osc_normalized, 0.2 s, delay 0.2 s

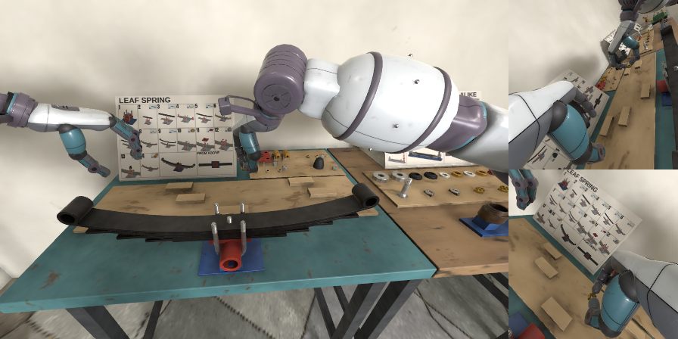R 718 -16 137, -3 3 -100, 96 28 -2, 2, tips 24 41 134, 27 73 135, 9 55 82. L 718 298 169, 17 -20 -97, -63 73 -26, 57, tips 21 -19 153, 30 -97 155, 6 -96 155. Base. Head -4 31. Camera 268 -6 402, 85 -6 -52, -7 -100 0

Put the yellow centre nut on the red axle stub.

[-0.177, 0.049, 0.021, 0.000, -0.002, -0.009, 0.99, 0.000, 0.000, 0.000, 0.000, 0.000, 0.000, 0.000, 0.000, 0.000, 0.000, 0.000, 0.000, 0.000, 0.000, 0.000, 0.05, 0.000, 0.000, 0.000, 0.000, 0.000, 0.000, 0.000, 0.000, 0.000, 0.000, 0.000, 0.000, 0.000, 0.000]
